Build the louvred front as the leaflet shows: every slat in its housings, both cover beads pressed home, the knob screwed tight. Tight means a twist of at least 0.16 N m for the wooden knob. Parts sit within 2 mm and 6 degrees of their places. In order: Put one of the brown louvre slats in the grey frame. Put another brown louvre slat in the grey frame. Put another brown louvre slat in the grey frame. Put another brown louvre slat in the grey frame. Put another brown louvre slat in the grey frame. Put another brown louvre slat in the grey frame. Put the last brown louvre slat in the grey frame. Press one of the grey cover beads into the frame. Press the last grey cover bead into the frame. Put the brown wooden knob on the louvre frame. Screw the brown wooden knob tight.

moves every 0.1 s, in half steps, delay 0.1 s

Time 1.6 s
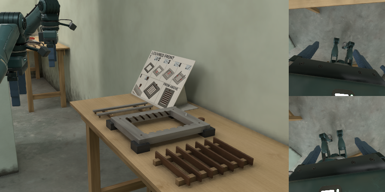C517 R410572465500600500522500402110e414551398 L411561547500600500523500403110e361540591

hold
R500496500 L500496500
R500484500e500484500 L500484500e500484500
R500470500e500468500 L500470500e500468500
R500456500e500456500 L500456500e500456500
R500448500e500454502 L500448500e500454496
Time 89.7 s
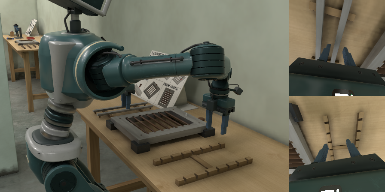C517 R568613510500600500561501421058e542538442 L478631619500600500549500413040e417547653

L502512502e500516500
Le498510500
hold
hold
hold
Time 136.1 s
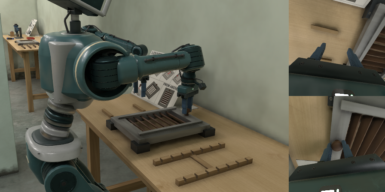C517 R551623585500600501430500429032e542548513 L495613620500600500549500413070e429542652

R498500502500608500500
R498500502500608500500
R500500504500590502500
R500500504500564502500
R500500504500534500500
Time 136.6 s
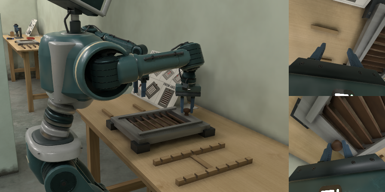C517 R551623585500600500400500504032e541546513 L495613620500600500549500413070e429542652

hold
hold
hold
R500500504502528500500
R500500502502558500500
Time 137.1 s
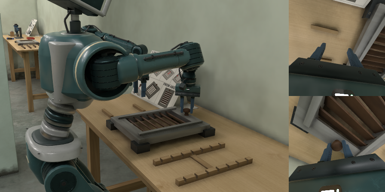C517 R551623585500600500402500519032e541546514 L495613620500600500549500413070e429542652

R500500502502584500500
R500500502500598500500e495488507
R500500502500608500500
R500500502500612500500
R500500502500610500500
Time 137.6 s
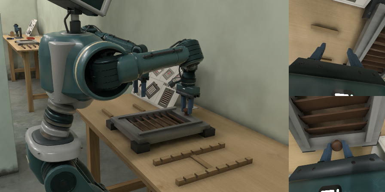C517 R551623585500600500450500586032e540543514 L495613620500600500549500413070e429542652

R500500502500610500500
R500500502500610500500
R500500500500612500500e491480505
R500500500500610500500
R500500500500608500500
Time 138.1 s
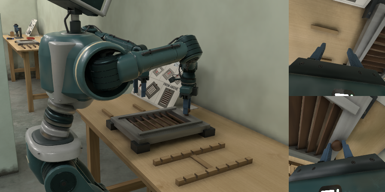C517 R551623585500600500546500589032e539540516 L495613620500600500549500413070e429542652

R500500500500598500500
R500500500500588500500
R500500500500570500500
R500500500500552500500
R500500500500528500500
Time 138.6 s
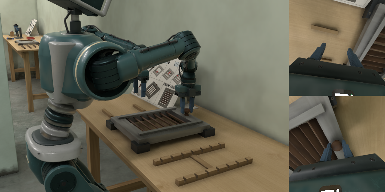C517 R551623585500600500595500530032e537537518 L495613620500600500549500413070e429542652

hold
R500500500500502500500
hold
hold
R500500500500504500500
